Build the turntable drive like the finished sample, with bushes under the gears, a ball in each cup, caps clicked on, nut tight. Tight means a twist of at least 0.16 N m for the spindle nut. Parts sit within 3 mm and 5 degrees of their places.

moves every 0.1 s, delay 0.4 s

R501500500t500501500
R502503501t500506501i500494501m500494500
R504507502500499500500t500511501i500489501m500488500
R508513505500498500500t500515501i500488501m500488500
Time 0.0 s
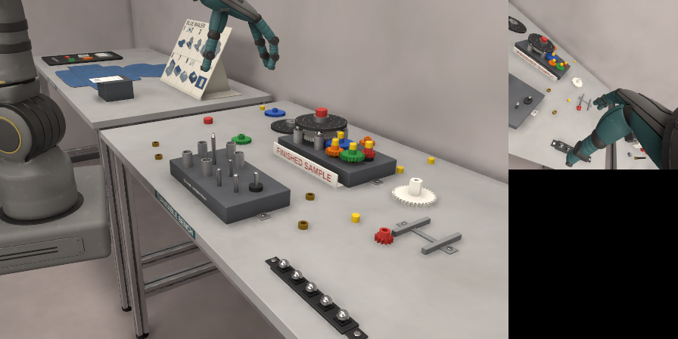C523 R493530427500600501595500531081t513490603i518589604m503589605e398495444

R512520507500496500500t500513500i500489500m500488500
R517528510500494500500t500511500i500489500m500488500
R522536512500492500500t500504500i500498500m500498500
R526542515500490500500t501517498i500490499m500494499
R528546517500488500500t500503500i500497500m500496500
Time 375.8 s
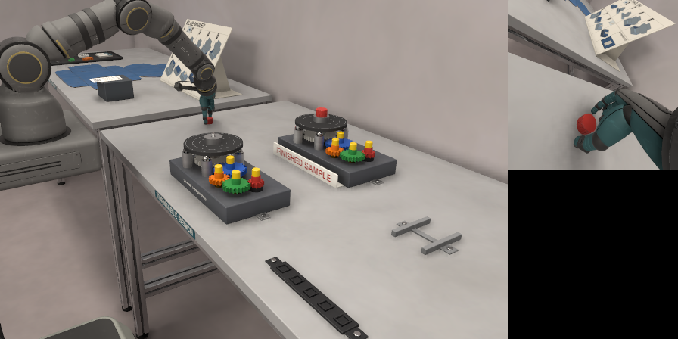C523 R460609614499600500515500599030t513511605i512569606m505537562e425518532

Rt499504500i500493500
Rt499504500i500494500
Rt500504500i500493500
Rt500504500i500493500
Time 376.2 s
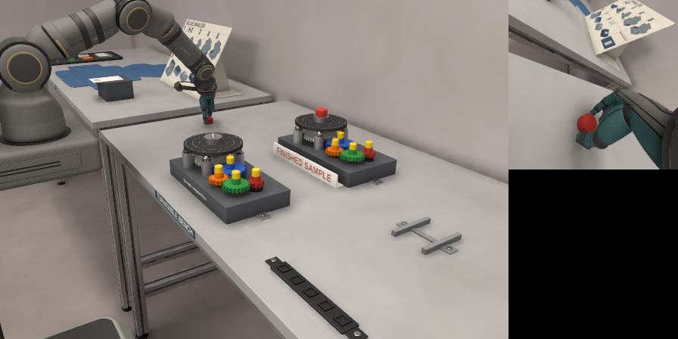C523 R460609614499600500515500599022t513516605i513564606m505537562e426518532

Rt500501499i500497499
Rt501505499i501494498
Rt501510498i502490497m500500497
Rt501512497i502489497
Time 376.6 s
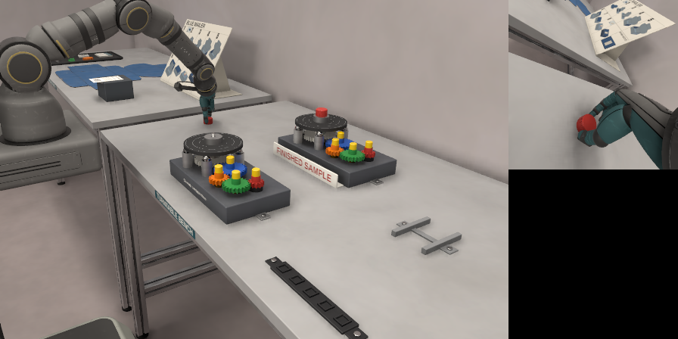C523 R460609614499600500515500599016t512519605i512558606m505536562e426518532

hold
Rt501512497i501489497m500500497
hold
Rt501511498m500500497
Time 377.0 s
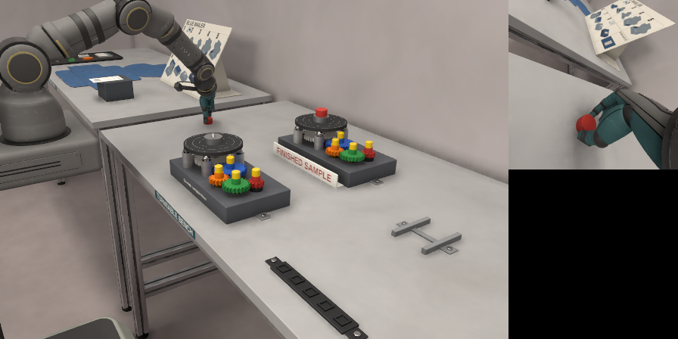C523 R460609614499600500515500599015t513519604i513556605m505537560e426518532

R501497499
R500494499m500500497
R501488499
R500482500
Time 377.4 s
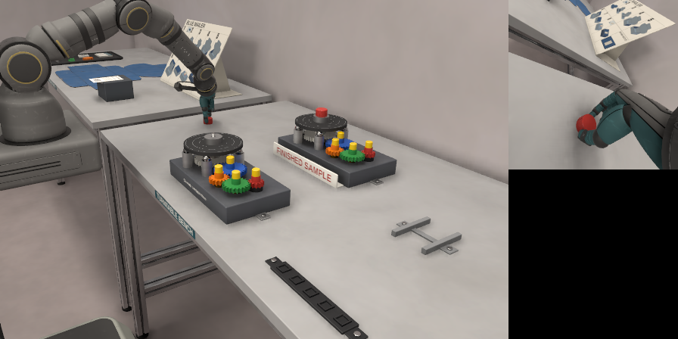C523 R460609614499600500515500599014t513519604i513556605m505537557e426518532

R500474500m500501498
R500467500
R500459497500501500500
R501452492
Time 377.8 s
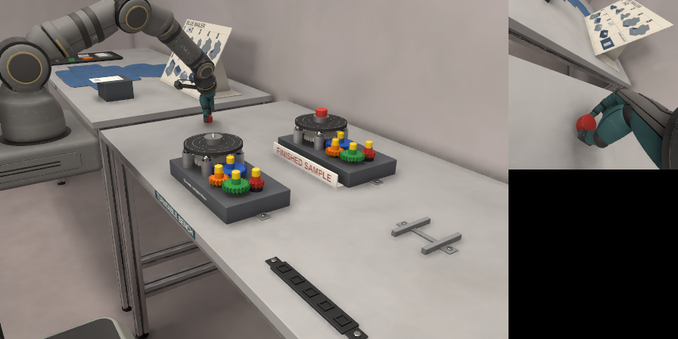C523 R460606614499600500515500599014t513519604i513556605m505537554e425516531

R503452480500502500500
R505457465500502500500
R507467450500502500500
R507475440500502500500
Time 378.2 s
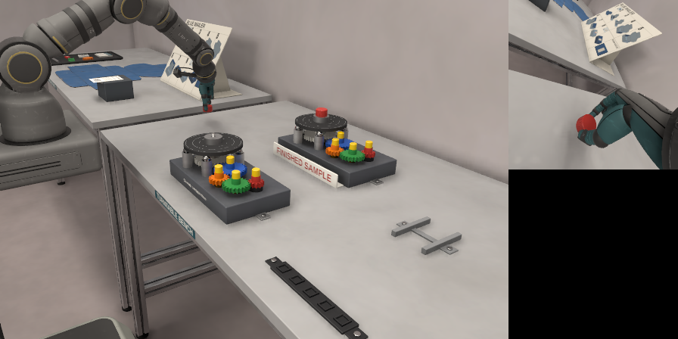C523 R460595614499600500516500599015t513519604i513556605m505538553e422509529

R508482436500502500500
R509486435499503500500
R511488435499503501500
R513488436499503501500
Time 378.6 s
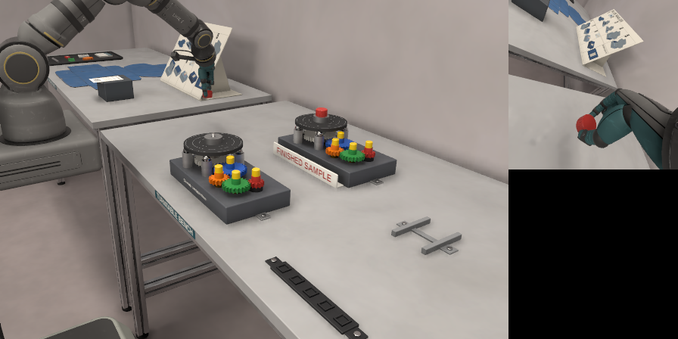C523 R462583601500600501518499598015t513519604i513556605m505538553e419499518

R514488436
R513487436500502500500
R512487435500503500500
R510488434500503500500
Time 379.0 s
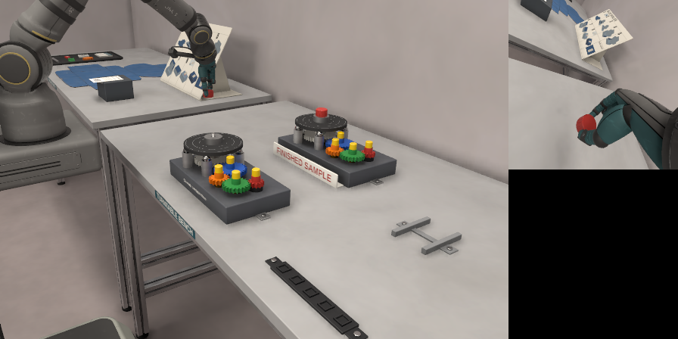C523 R465578581500600500521500598015t513519604i513556605m505538553e416492505

R509491433500503501500
R508494433499503501500
R507497433499503501500
R506499436
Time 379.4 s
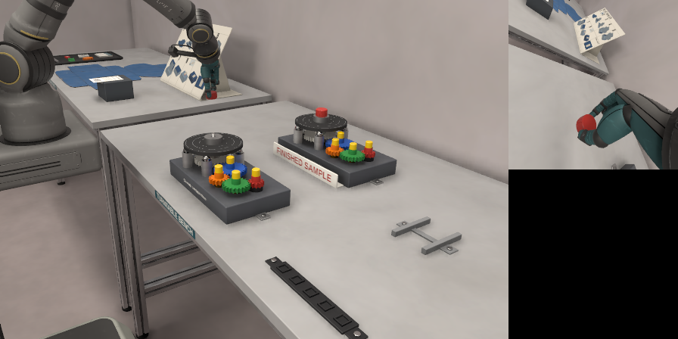C523 R469574560500600501524499597015t513519604i513556605m505538553e411488494

R504500437500502500500
R505500436500502500500
R505499437500503500500
R506499438
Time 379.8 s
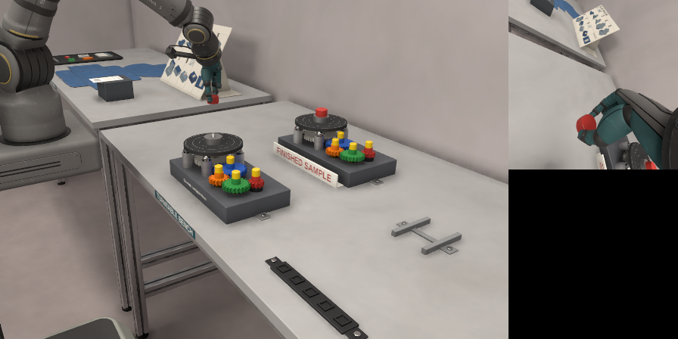C523 R472573539500600500527500596015t513519604i513556605m505538553e406485487

R506499444
R507500450499501501500
R506504459
R505509468
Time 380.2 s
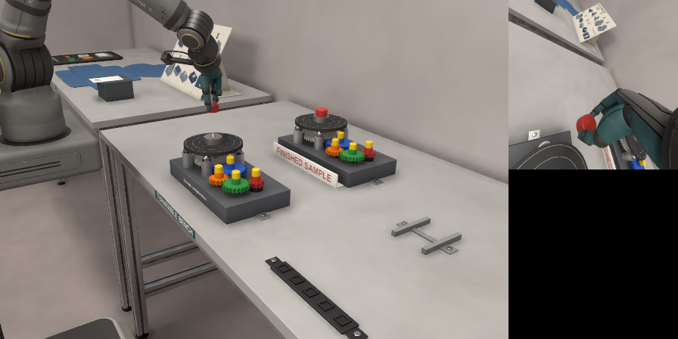C523 R473573520500600501530499595015t513519604i513556605m505538553e403485482

R503513479500501500500
R502513488
R501510495
hold
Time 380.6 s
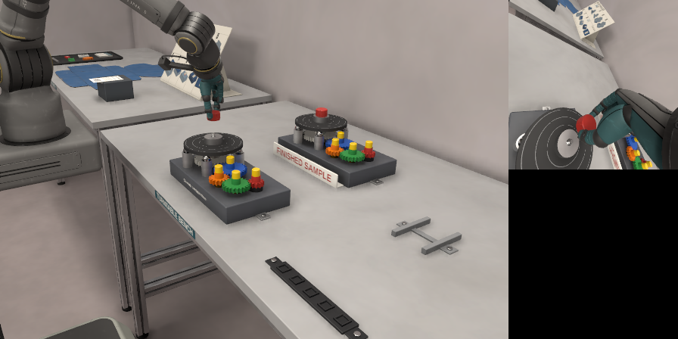C523 R475573505499600500530500595015t513519604i513556605m505538553e403487478

hold
R500501501
Rt500512497
hold
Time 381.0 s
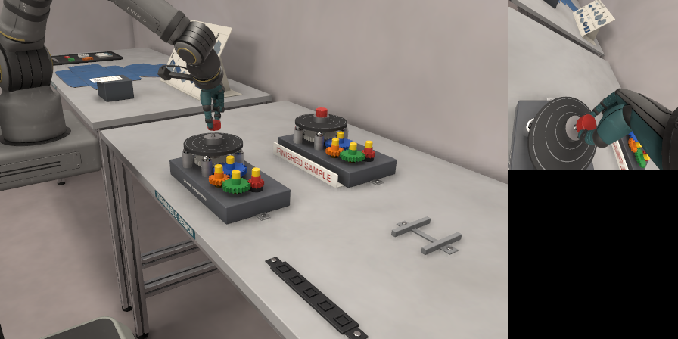C523 R476577502500600500531500595015t513519604i513556605m505538553e405488475

hold
hold
hold
R500501501
R500502502
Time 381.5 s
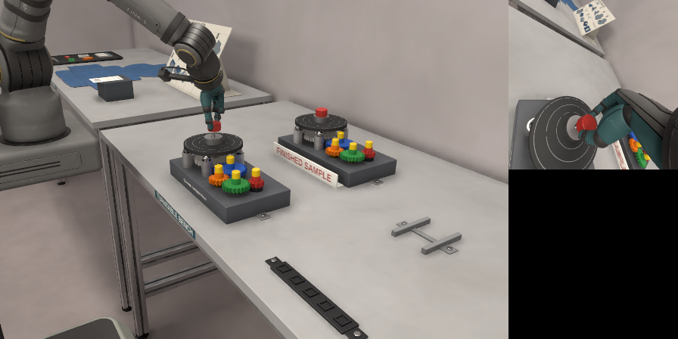C523 R476577502500600500531500595015t512520604i513556605m505538553e405488475

R499503502
R499504502
R499504501
R499503501
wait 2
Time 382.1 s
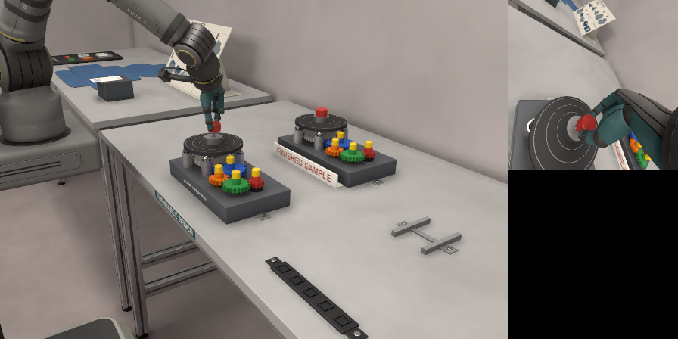C523 R475578503500600500531500595015t512520604i513556605m505538553e405488475

hold
hold
R500501500
R499502500
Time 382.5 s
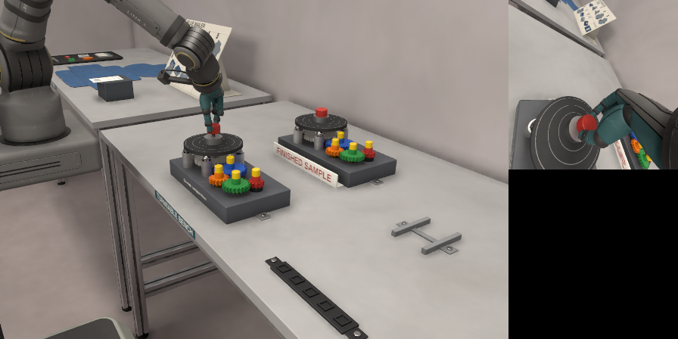C523 R475579503500600500531500595015t512520604i513556605m505538553e405488475

R499503500
R500503500
R500503500
R500503501
R500503501
R500500500
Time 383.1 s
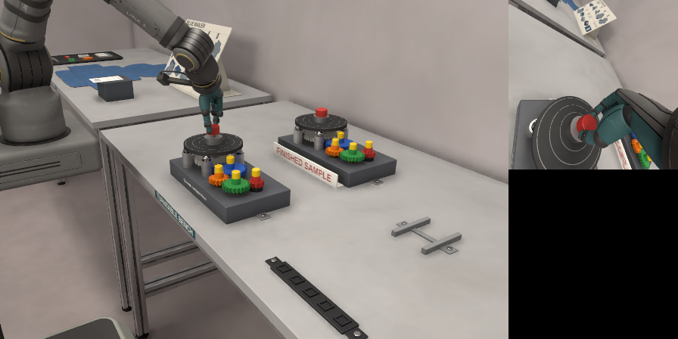C523 R475580503500600500531500595015t512520604i513556605m505538553e405489475

hold
Rt502511498
R500500501
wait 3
R500500501500504501500
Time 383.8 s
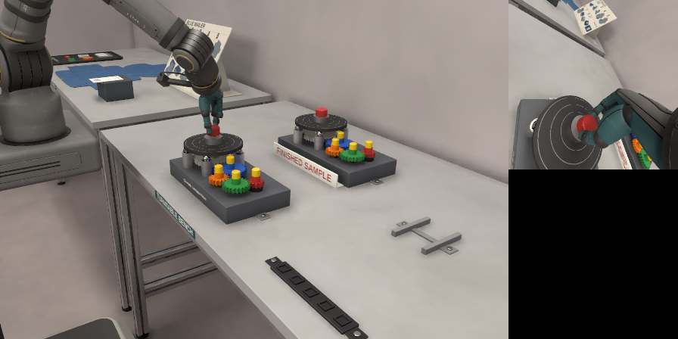C523 R475580503500600500531500595015t512519604i513556605m505538553e405489475

R501500501500510501500
R501501501500516500500
R501501500500520500500
R501501500500523500500
R501501500500524500500
R501500500500524500500
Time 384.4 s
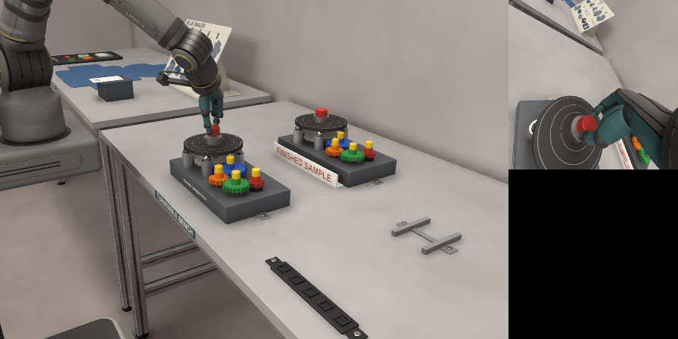C523 R475580503499600501539500592015t511519604i513555605m505538553e404488476

R501500500500523500500
R501501500500518500500
Rt503512498i501491498
R501501500500505500500
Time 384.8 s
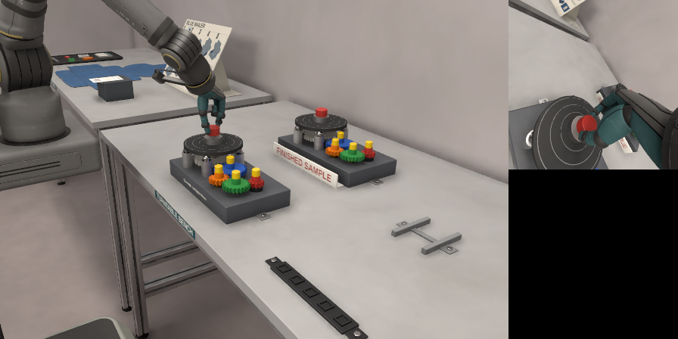C523 R475580503499600501560500580015t511519604i513555605m505538553e400485479

hold
hold
Rt501510498
Rt500502499i500498499m500500501
